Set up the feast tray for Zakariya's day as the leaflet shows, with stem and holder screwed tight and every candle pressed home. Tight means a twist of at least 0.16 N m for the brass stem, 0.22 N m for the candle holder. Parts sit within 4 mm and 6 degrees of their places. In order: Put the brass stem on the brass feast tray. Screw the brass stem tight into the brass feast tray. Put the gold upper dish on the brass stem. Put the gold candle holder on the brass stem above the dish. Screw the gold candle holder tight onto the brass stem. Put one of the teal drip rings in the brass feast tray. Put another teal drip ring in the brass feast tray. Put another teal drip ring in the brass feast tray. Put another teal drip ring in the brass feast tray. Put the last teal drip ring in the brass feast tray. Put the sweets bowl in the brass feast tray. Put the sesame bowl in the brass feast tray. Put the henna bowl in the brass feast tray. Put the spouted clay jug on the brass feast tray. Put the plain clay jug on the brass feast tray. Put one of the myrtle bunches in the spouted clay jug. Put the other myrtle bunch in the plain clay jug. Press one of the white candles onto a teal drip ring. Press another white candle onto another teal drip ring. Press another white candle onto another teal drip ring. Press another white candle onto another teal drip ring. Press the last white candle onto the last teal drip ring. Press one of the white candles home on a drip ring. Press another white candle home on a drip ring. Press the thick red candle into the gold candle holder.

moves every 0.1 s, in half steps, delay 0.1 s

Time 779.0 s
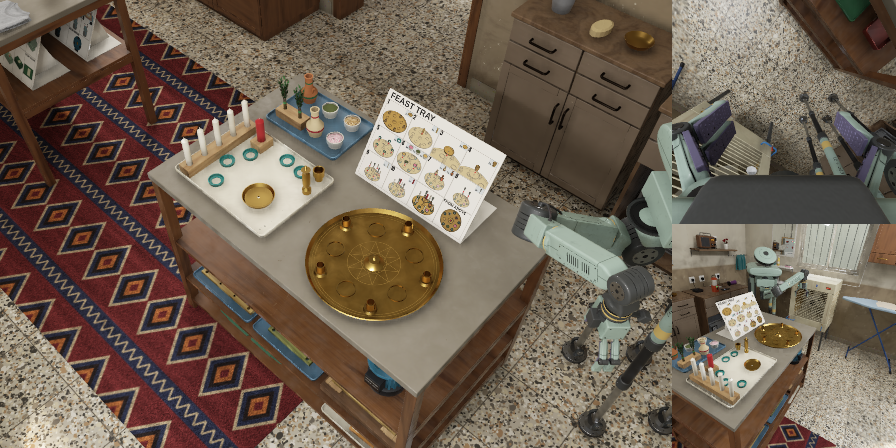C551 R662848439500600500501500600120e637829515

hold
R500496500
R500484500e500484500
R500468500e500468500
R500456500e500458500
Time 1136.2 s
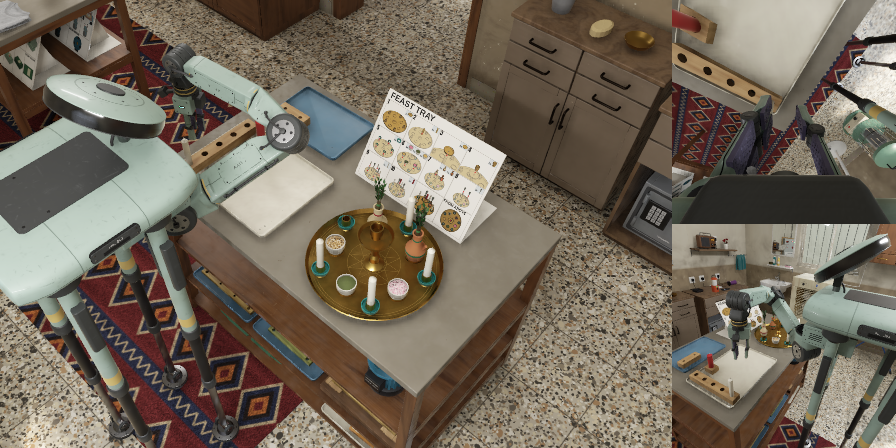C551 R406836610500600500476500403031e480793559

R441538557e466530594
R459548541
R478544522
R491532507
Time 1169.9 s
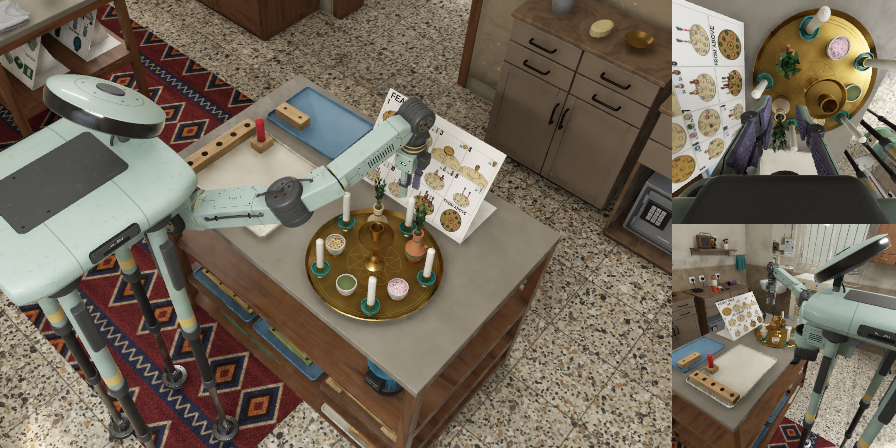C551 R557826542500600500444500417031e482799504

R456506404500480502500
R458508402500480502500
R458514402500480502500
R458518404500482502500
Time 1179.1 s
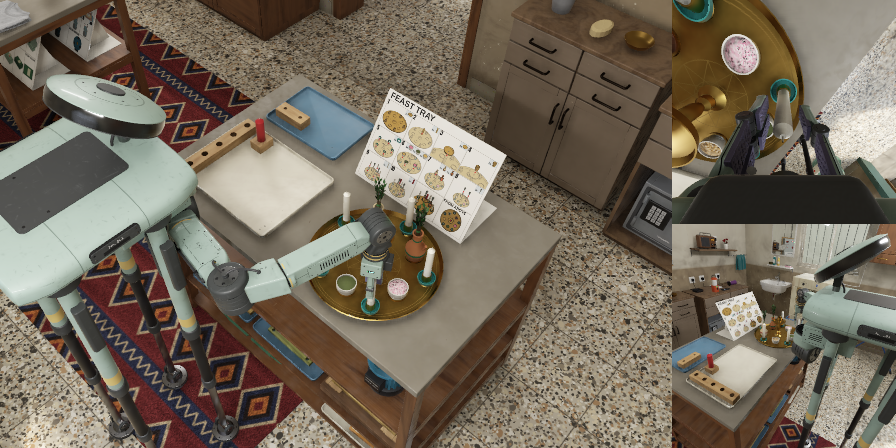C551 R534864490500600500476500403039e452817457

R500446500
R500424500
R498418506
R491426517
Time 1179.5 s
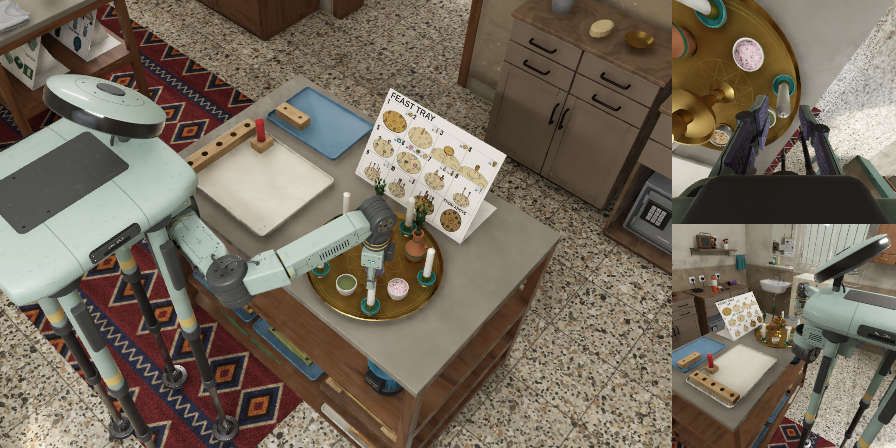C551 R534851490500600500476500403039e452812458

R479442538
R464456567
R455470587
R450480592e497476508
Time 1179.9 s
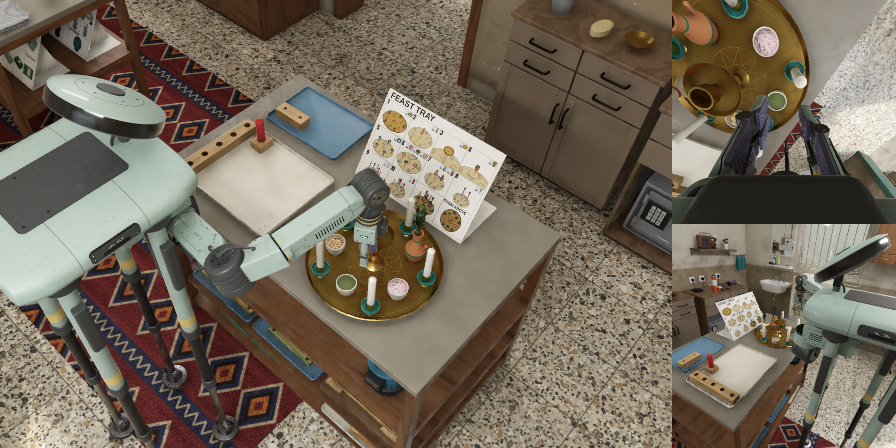C551 R528839501500600500476500403039e452805461

R450488596e501478510
R450492596e507480515
R450496594e513488515
R448496596e523498518
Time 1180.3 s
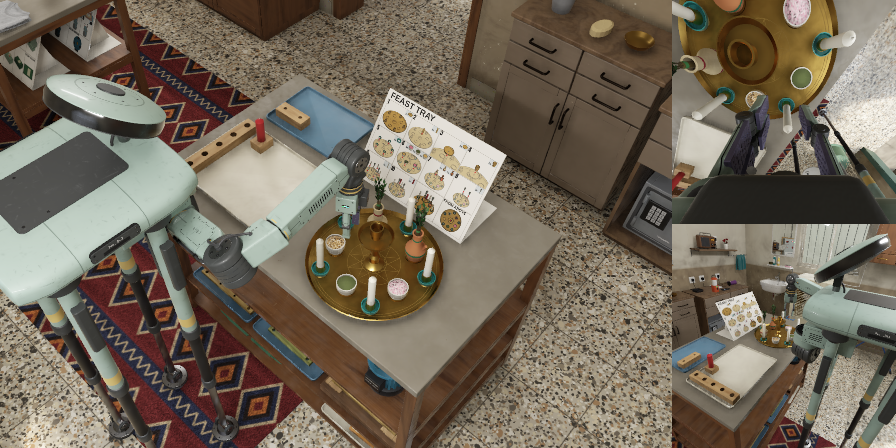C551 R518836521500600499476499403039e452800463

R448498598e526494522
R448498598e532498527
R448500596e535496533
R448500598e543500540
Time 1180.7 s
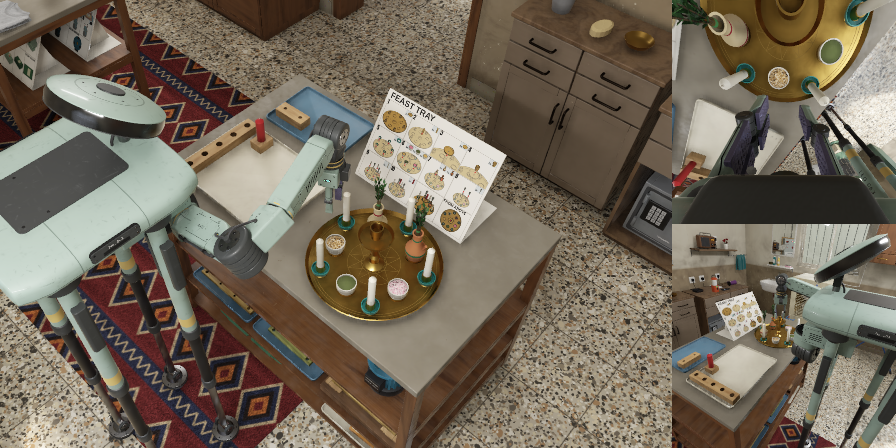C551 R506836542500600499476499403039e458798469

R450500596e549508542
R448502598e548502550
R450502596e547498558
R448502596e551504566
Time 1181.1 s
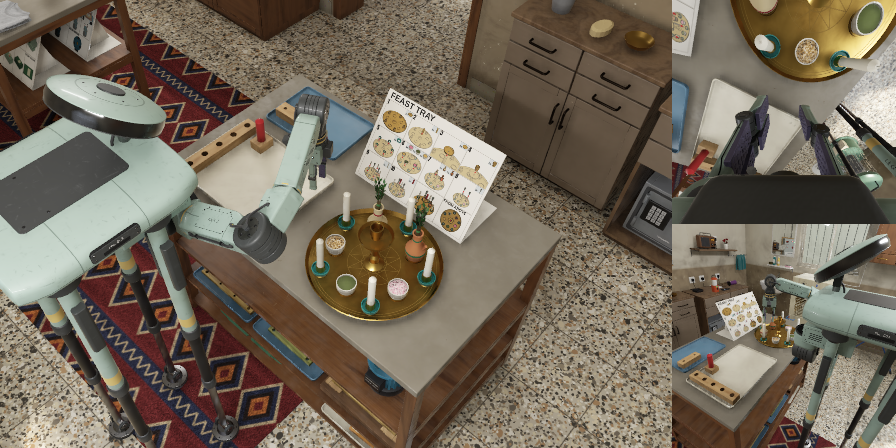C551 R495836563500600499476499403039e467798479

R448504594e547500570
R448504596e536486575
R450504596e528476578
R450504596e533492585
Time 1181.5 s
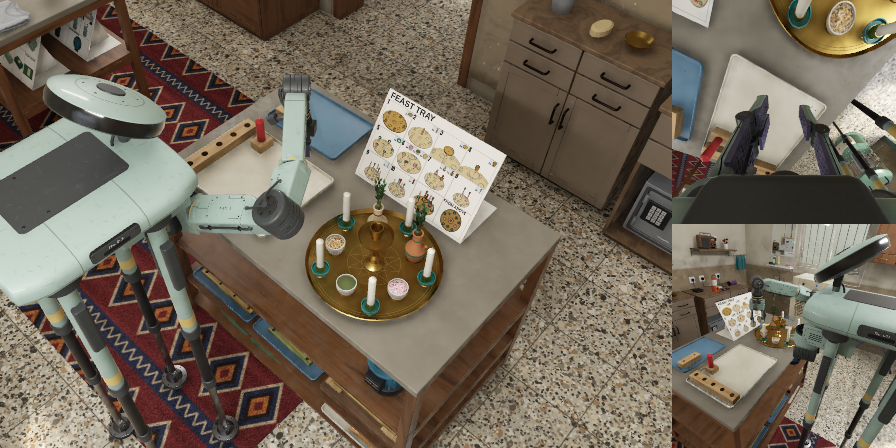C551 R484837584500600499476499403039e477796494

R450504598e537506591
R450506596e527500592
R448506596e518494596
R448508596e520512602
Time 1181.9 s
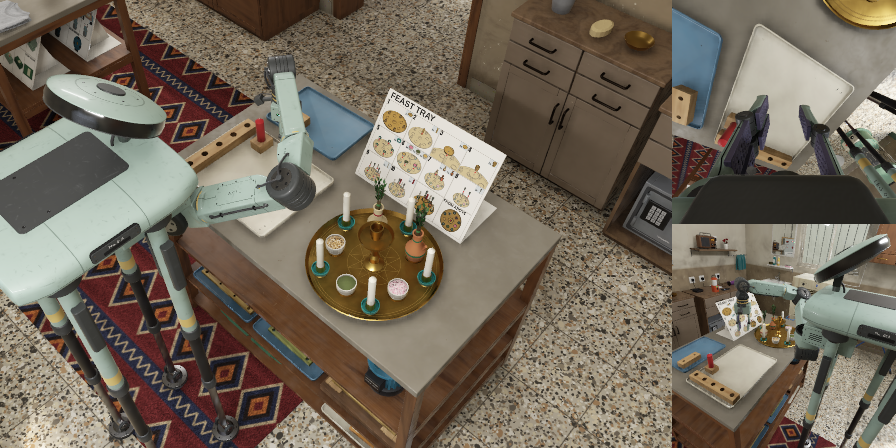C551 R473838605500600499476499403039e484795515

R450510596e516516604
R450512596
R450512594
R448516596
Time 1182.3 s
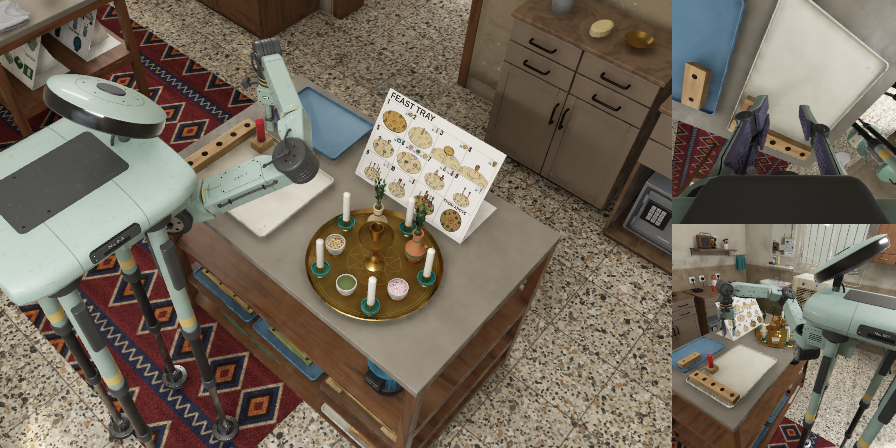C551 R462840625500600499476499403039e486796537

R452522594
R455528587
R462536569
R476544548
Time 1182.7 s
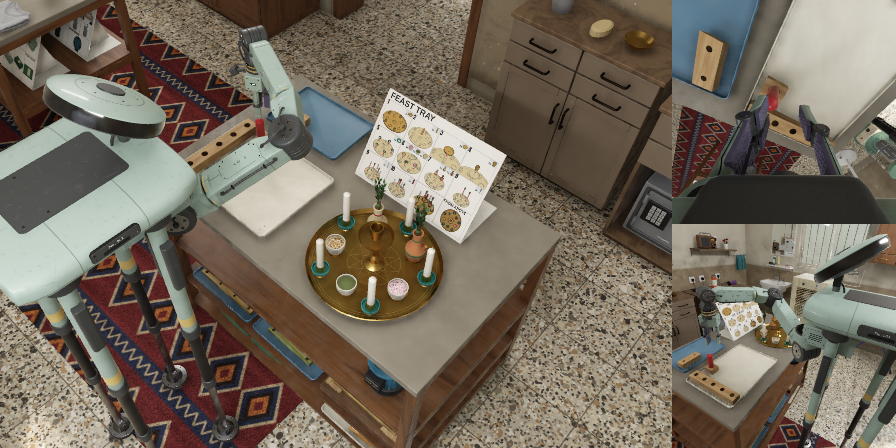C551 R452845645500600499476499403039e482796559

R488542527
R497532512
R500520502
hold
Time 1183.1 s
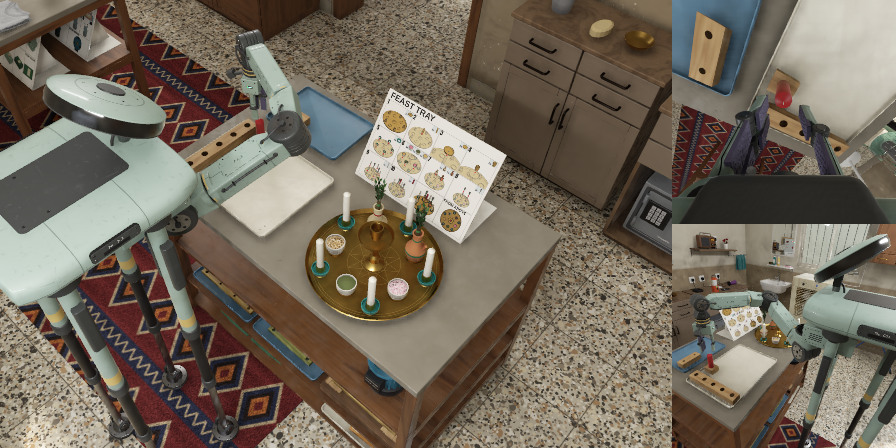C551 R449853650500600499476499403039e481800566

R502502498
hold
hold
hold
R502514500
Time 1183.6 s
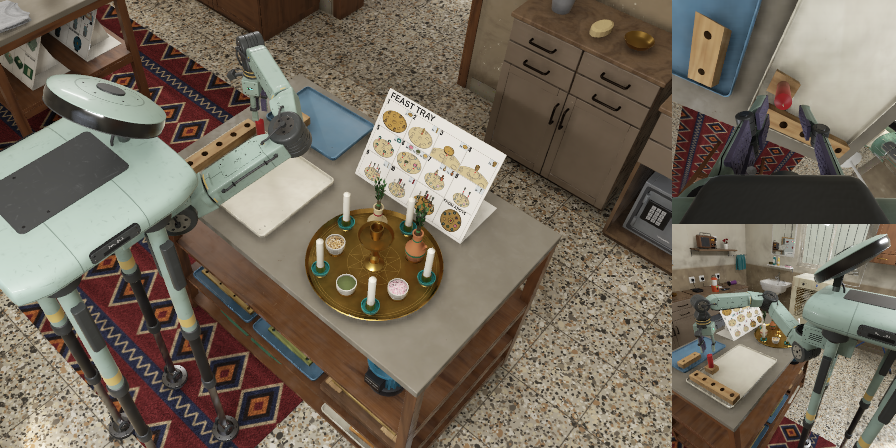C551 R450854650500600500476500403039e481800565

R502530500
R502548500
R500558500
R500556500
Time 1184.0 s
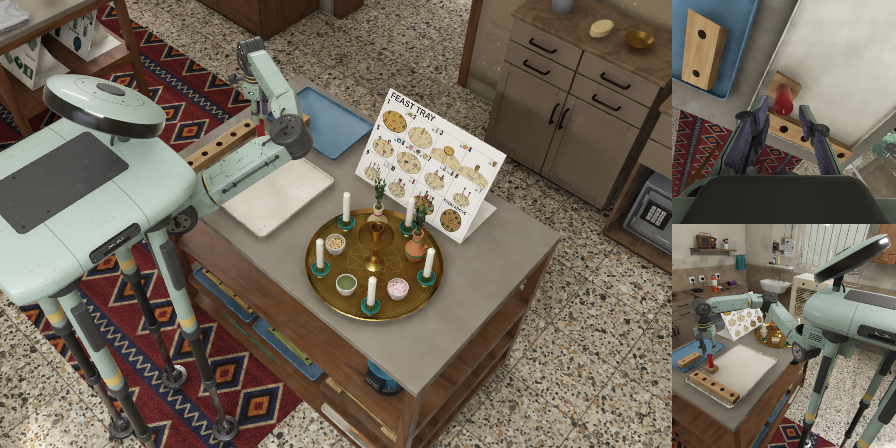C551 R450859650500600500476500403039e482803565

R500546500
R500532500
R500520500
R500510500
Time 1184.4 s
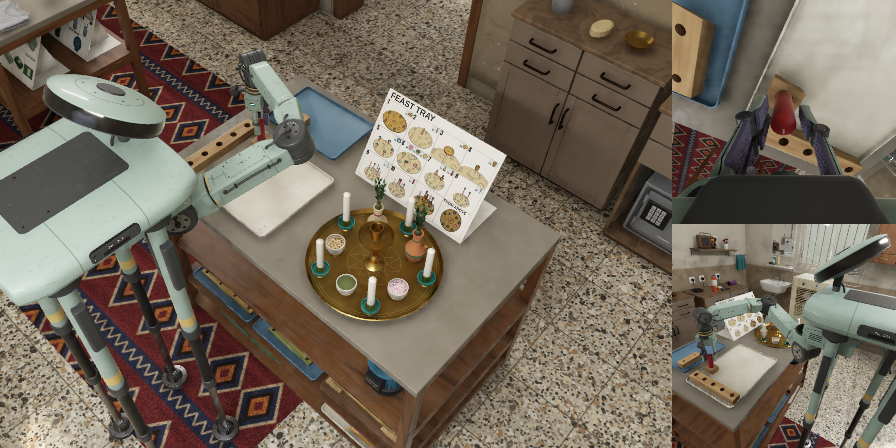C551 R450869650500600500476500403039e484807566

hold
hold
R500500500502500500478
hold
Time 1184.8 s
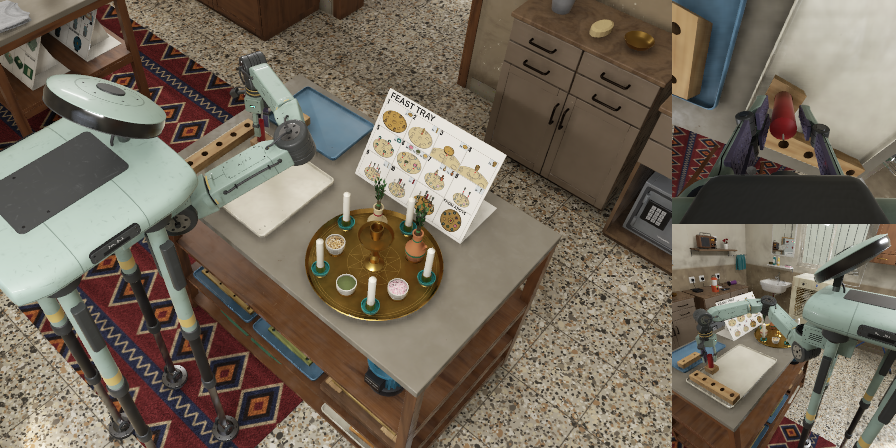C551 R450871650500600500476500403039e484808566

hold
hold
hold
hold
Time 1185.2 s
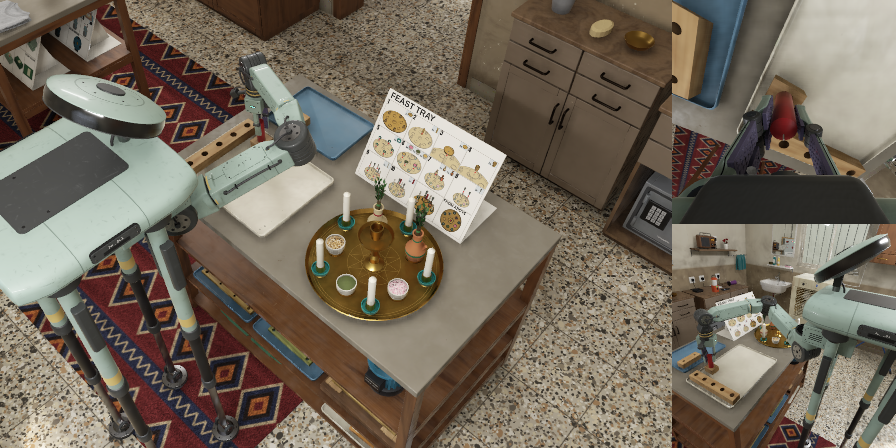C551 R450871650500600501476501403027e484808566

R500496500
R500480500
R500458500
R500432500
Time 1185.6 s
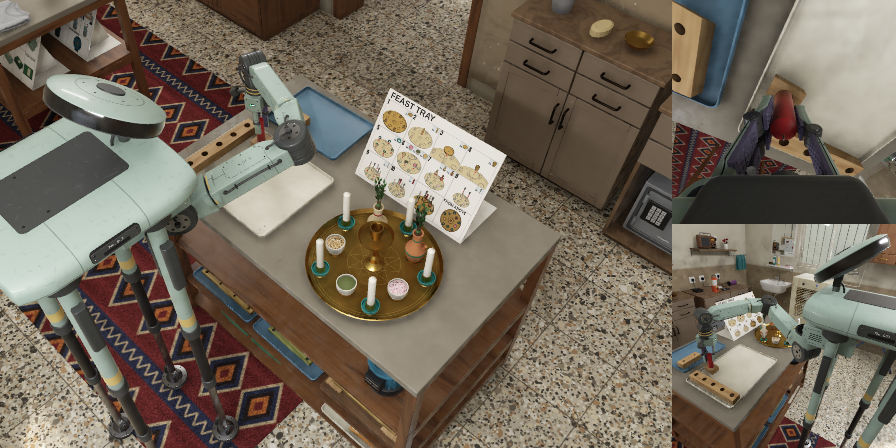C551 R450868650500600501476501403026e484807565

R502416496
R513418483
R527426466
R541438445
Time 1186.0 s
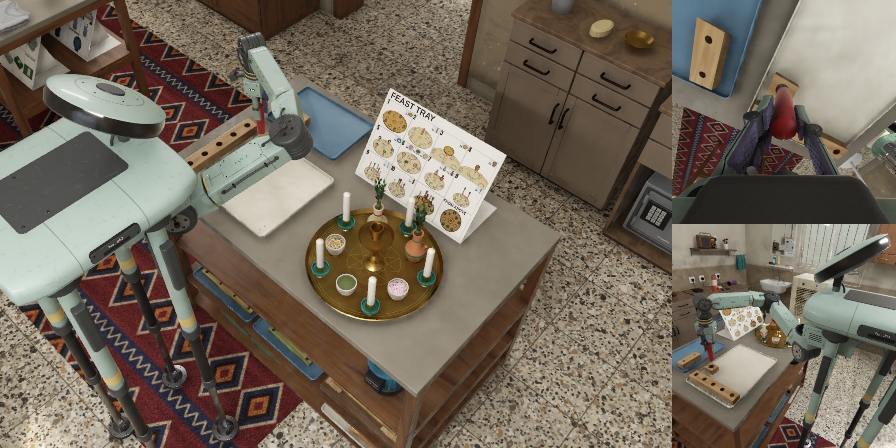C551 R452851647500600501476501403026e482800563

R552446428
R561456419
R561462419
R561466419
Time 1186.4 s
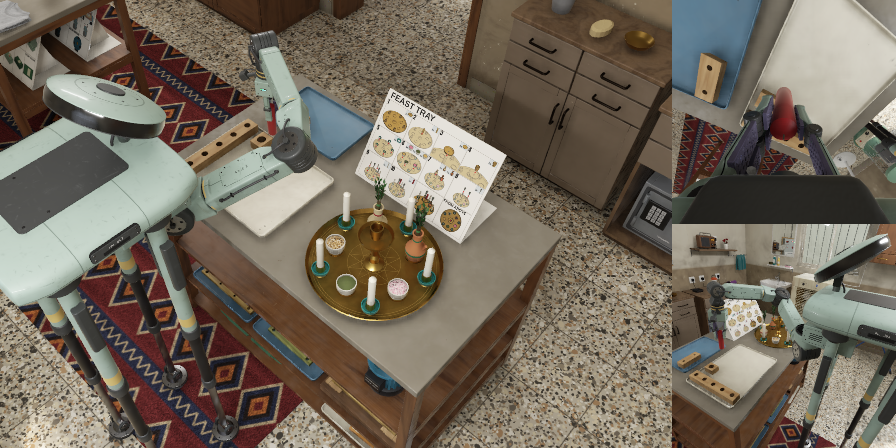C551 R463840632500600502476501403026e485796547

R563468417
R563470413
R563474415e496500419
R563474417
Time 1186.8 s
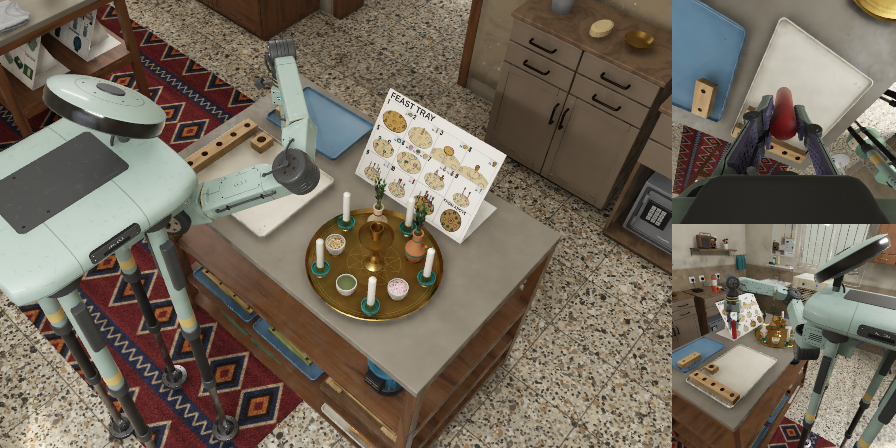C551 R476833613500600501476501403026e486796529

R563474417
R565474415
R563476415
R563478417
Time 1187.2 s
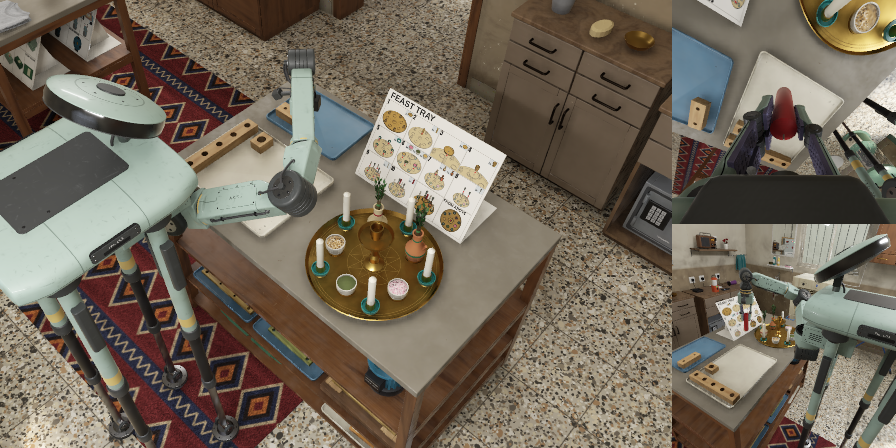C551 R490827595500600501476501403026e485798512

R565476413e481502440
R565478413e467480439
R563478417e466480445
R563480415e476494454
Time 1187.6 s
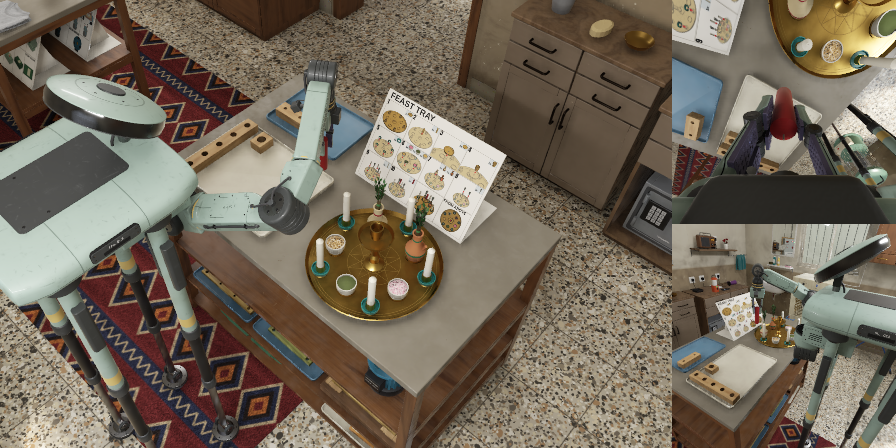C551 R504823577499600501476501403026e480798499

R563482415e481502460
R563484415e479494466
R563486415e480496470
R565488413e486502477
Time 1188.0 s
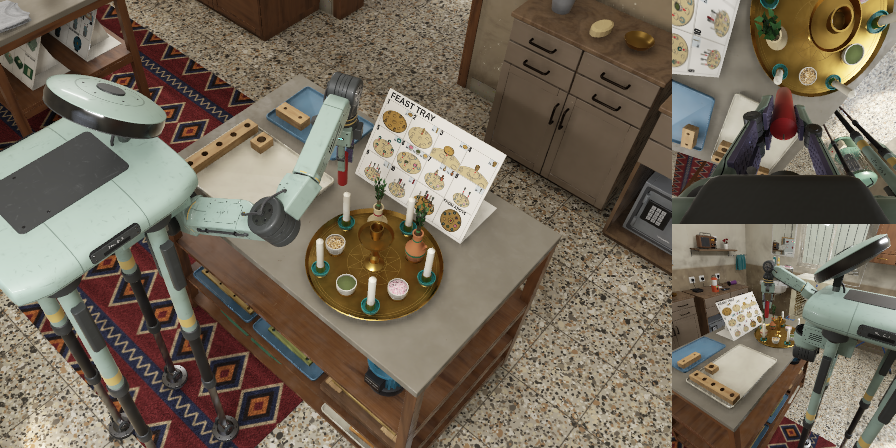C551 R517819558499600501476501403026e475797490

R565492411e490504479
R565496415e489500483
R561500417498500498500e491498487
R552510430e495502490
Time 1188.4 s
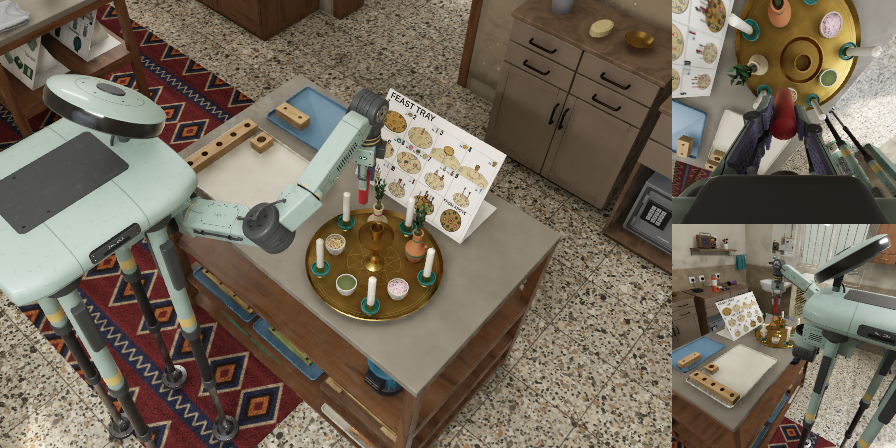C551 R531817540499600501476501403026e472797485

R540522447e493502489
R527536468e493508485
R511544487
R502540498
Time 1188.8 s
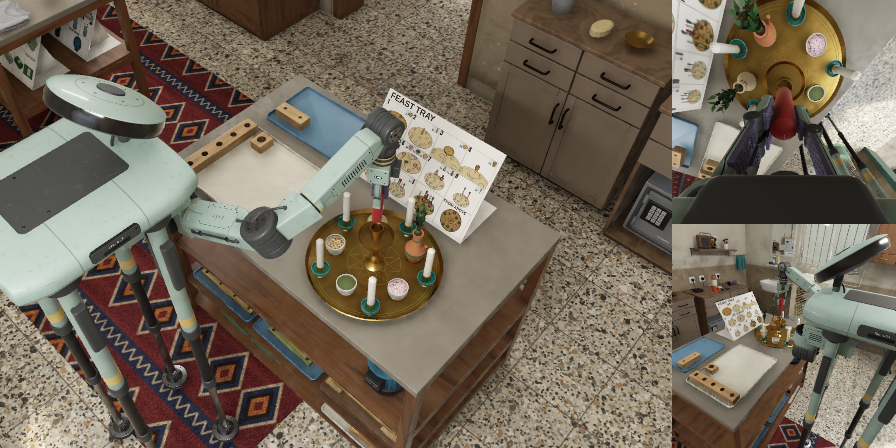C551 R538823530500600501476501403026e471798483

R500530500
R500514500
hold
R500500502
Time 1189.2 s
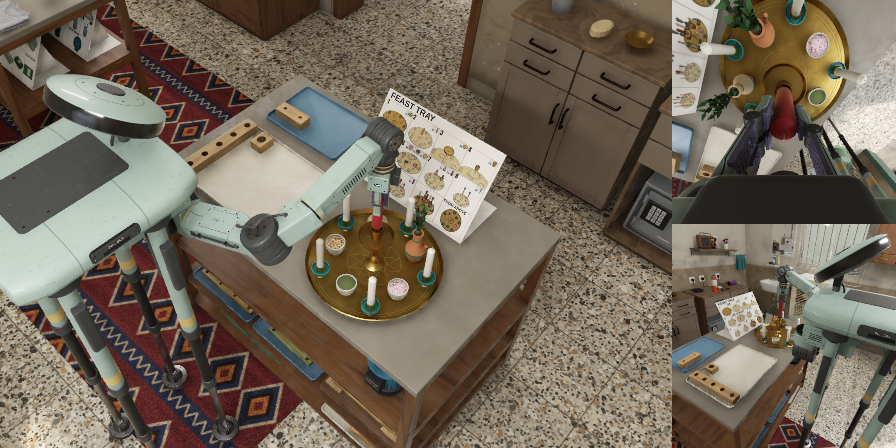C551 R538828529500600500476500403026e471802480

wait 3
R500500500
R500504500
R500506500
R500510500
R500510500
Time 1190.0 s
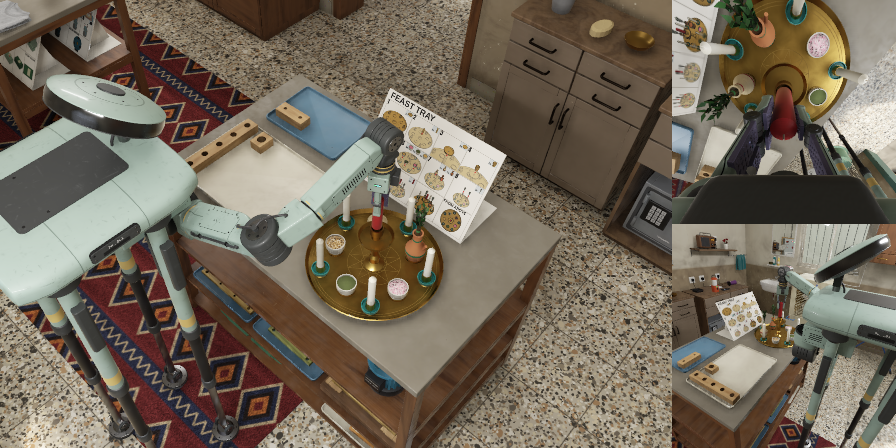C551 R538829530500600500476500403026e471802480

R500510500
R500510500
R500512500
R500512500
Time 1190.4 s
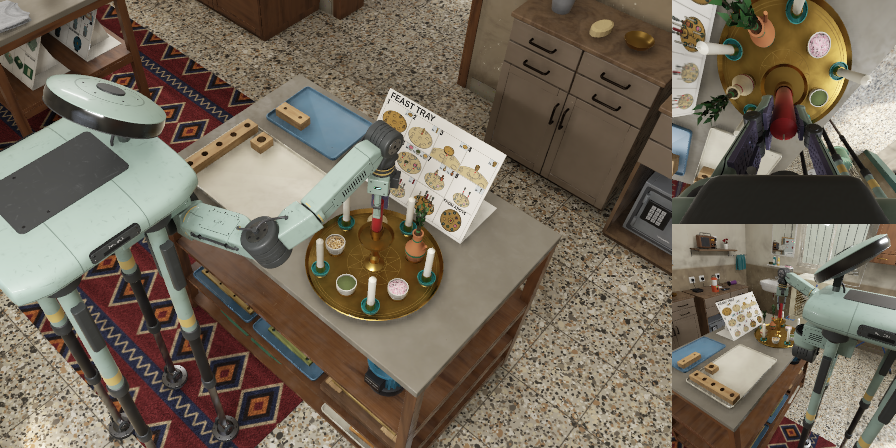C551 R538831530500600500476500403026e471803479

R500512500
R500510500
R500510500e496496498
R500512500e494494496
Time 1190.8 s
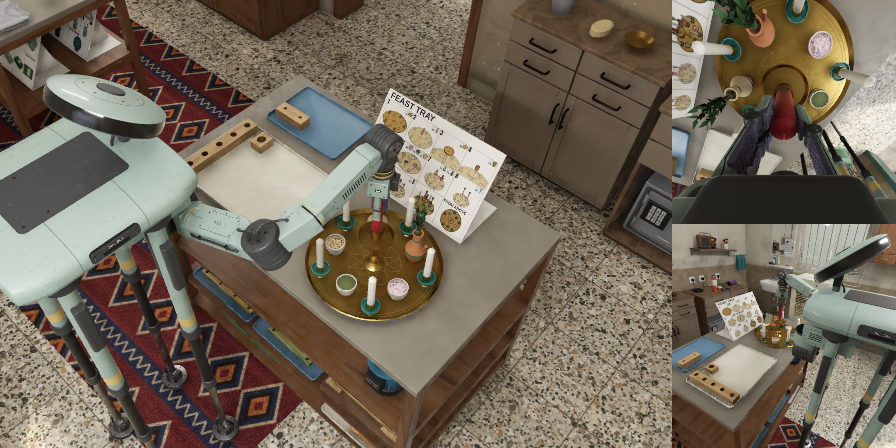C551 R538834530500600500476500403026e471805478

R500512500e494496496
R500512500e496496496
R500516500e496498496
R500520500e496500496
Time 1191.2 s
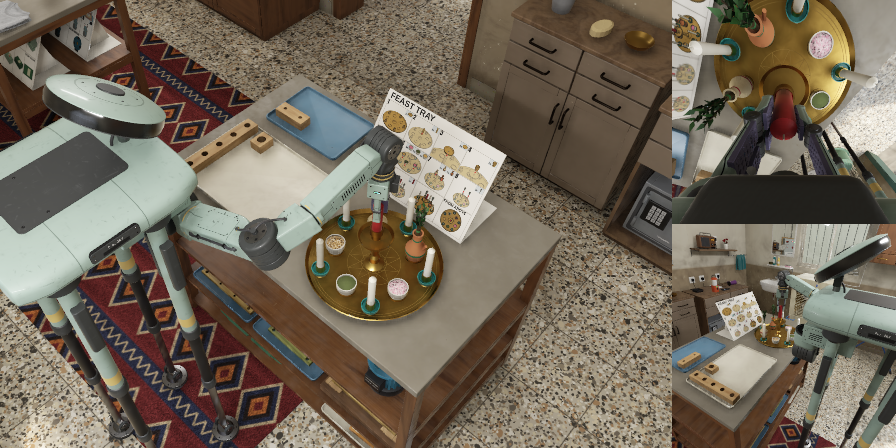C551 R538835530500600500476500403026e470803478

Re496502496
R500516500
R500512500
R500508500
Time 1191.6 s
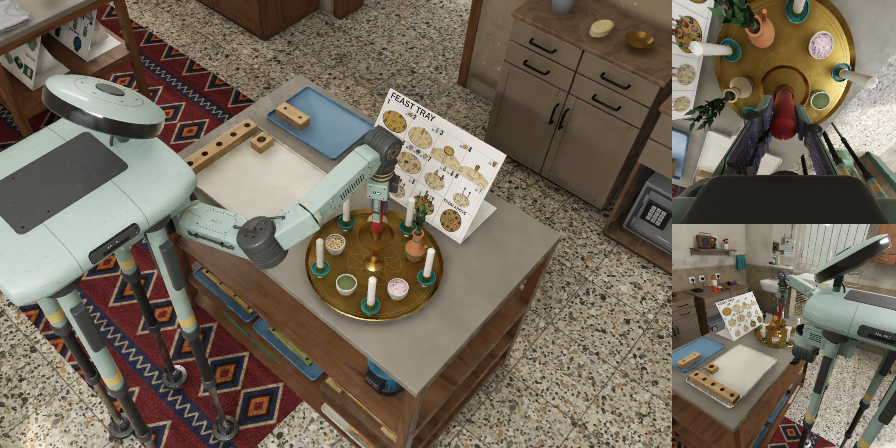C551 R538835530501600501476501403026e469802478

R500502500
hold
hold
hold
R498500500
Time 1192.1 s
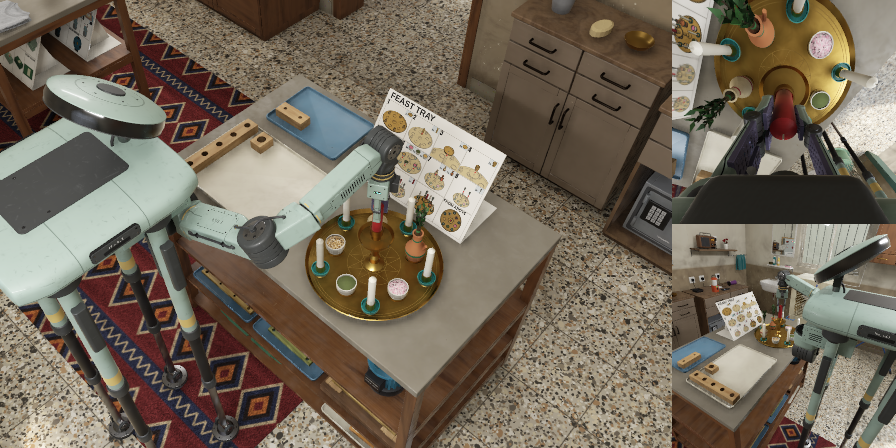C551 R539835530500600501476501403026e469802478

hold
R500498500
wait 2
R498498500500500500521
hold
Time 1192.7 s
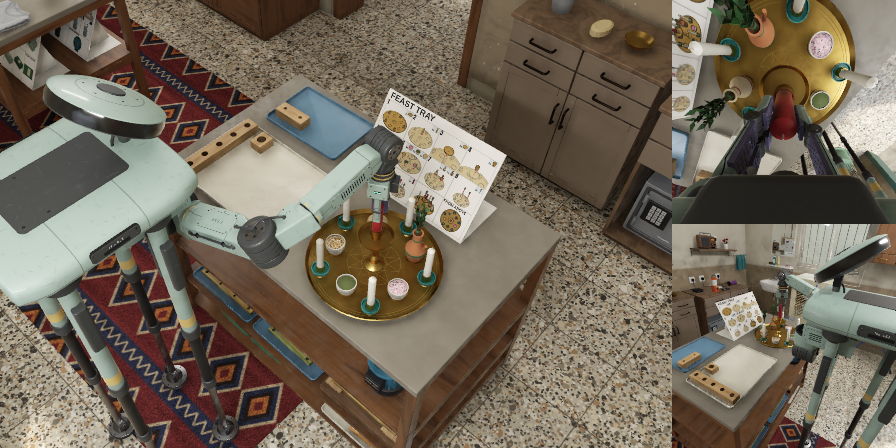C551 R539835530500600500476501403026e469802478

R500500500
hold
hold
hold
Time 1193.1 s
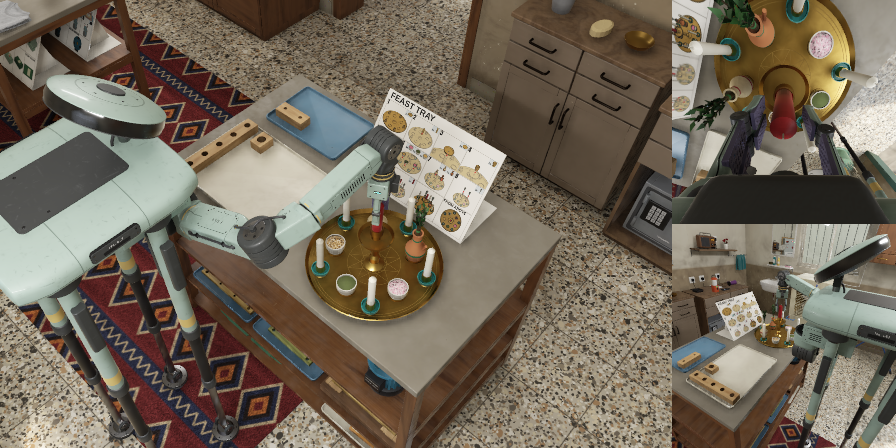C551 R538835530500600500476501403047e469802478

R500488500
R500470500
R496448502e503482514
R488432503e505482516
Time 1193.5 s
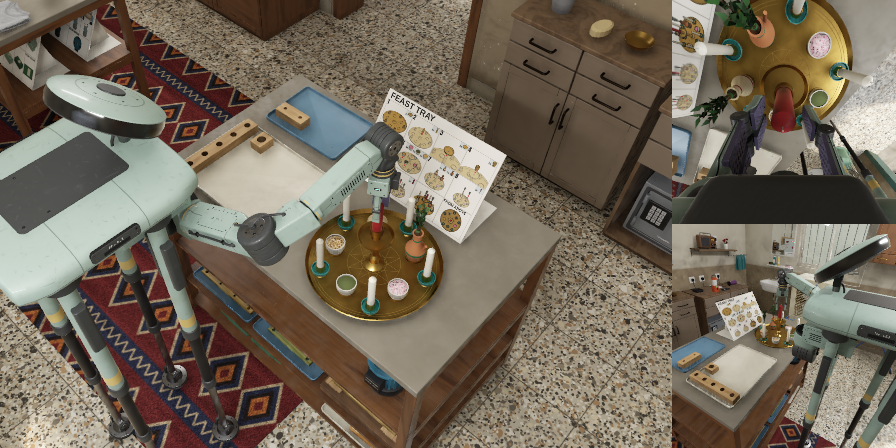C551 R538831530500600500476500403047e469800479

R467436507e498486506
R441458515e491498487
R416478521e480504472
R400492524
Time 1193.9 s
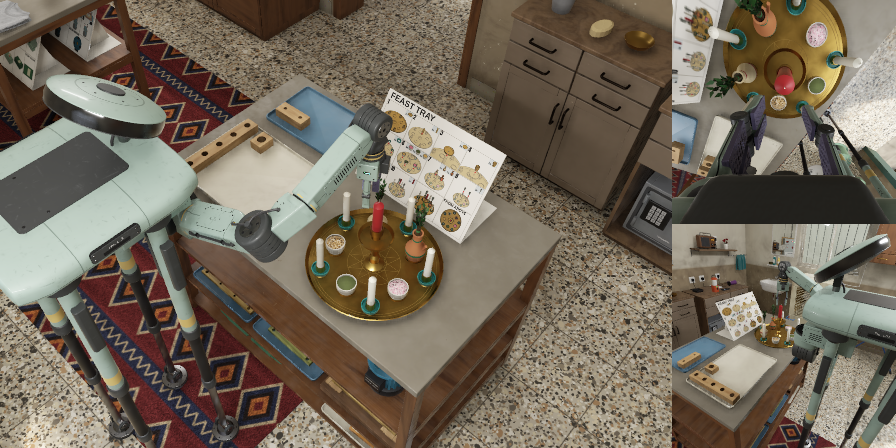C551 R529819532501600501476501403047e468798480

R394500526500500502500
R392500525
R391500527
R391502527
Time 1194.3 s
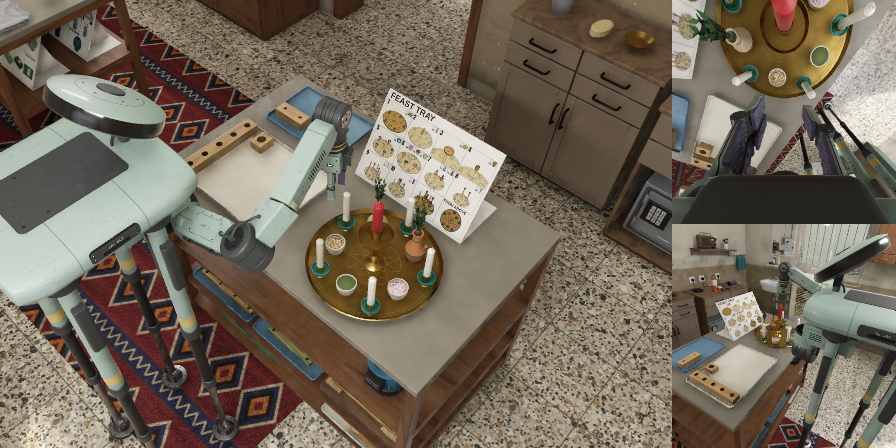C551 R507819537501600500476500403047e461798472

R391502527e479500482
R396502526
R406502523
R422500520e494500496
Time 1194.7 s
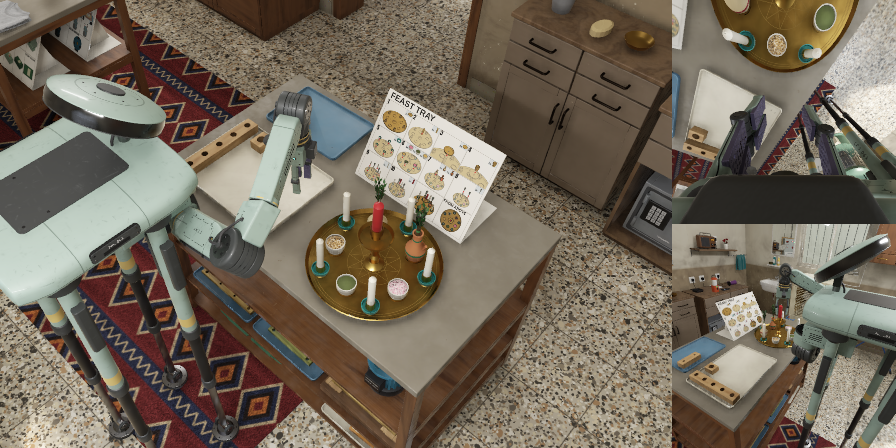C551 R484819543501600500476500403047e456797467

R445500514e502504500
R463502509
R477502506
R490500503
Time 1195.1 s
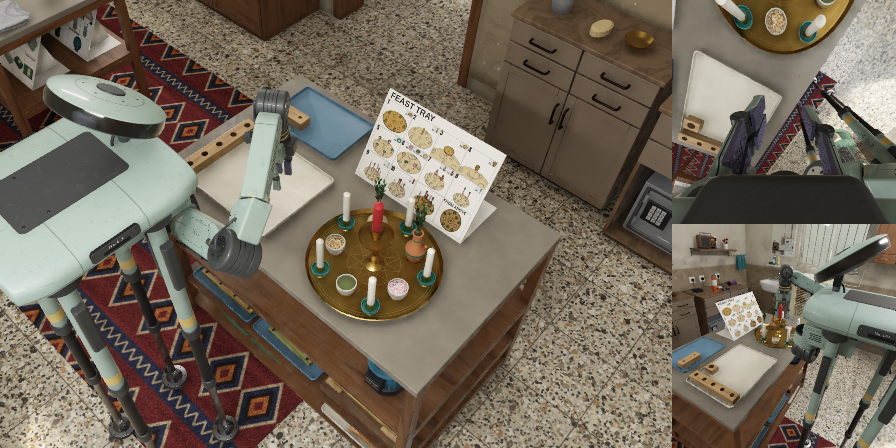C551 R474819546501600500476500403047e454797467

hold
hold
hold
hold
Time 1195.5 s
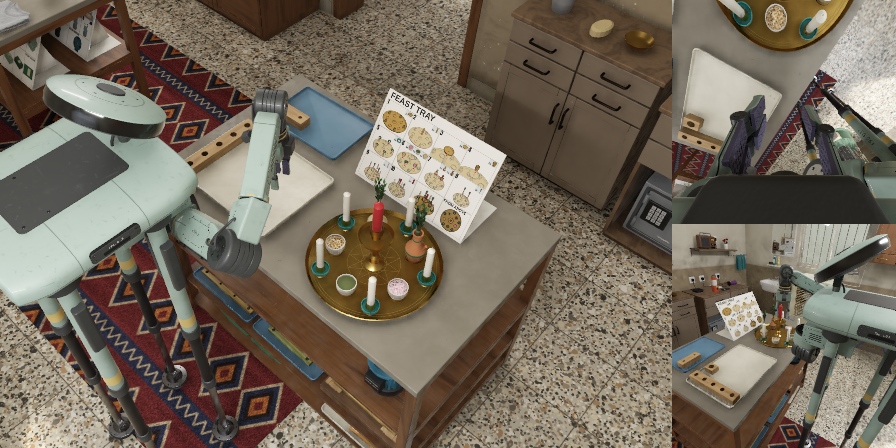C551 R473819546500600500476500403047e454797467

hold
hold
hold
hold
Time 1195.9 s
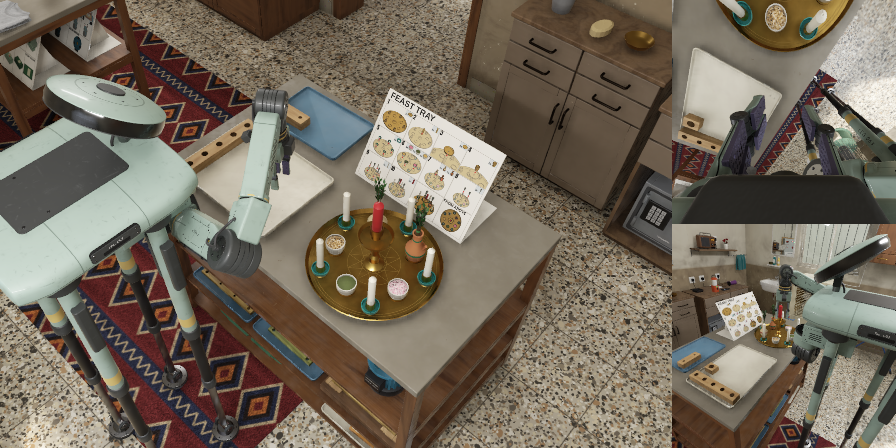C551 R473819546500600500476500403047e454797467

hold
hold
hold
hold
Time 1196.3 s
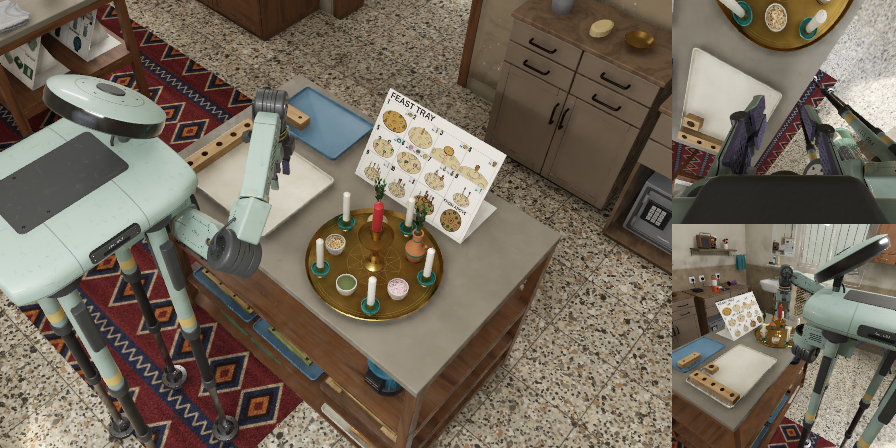C551 R473819546500600500476500403047e454797467

done
